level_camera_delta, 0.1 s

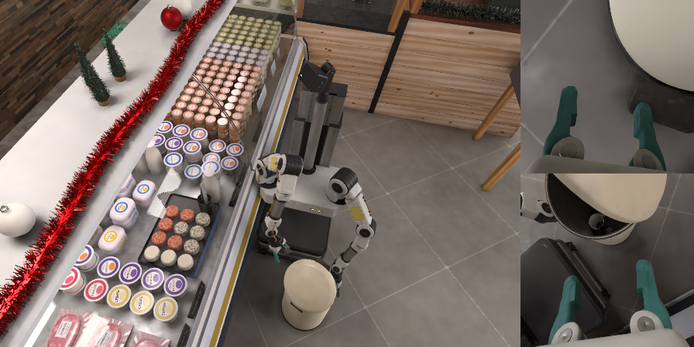R 146 1541 714, 34 92 -21, -59 4 -80, 69. L 461 1959 683, -7 92 -39, -79 19 58, 71. Camera 2007, 2 79 61, 100 -3 0

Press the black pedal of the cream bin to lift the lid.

R464476483497508499503 L501489500500500500500
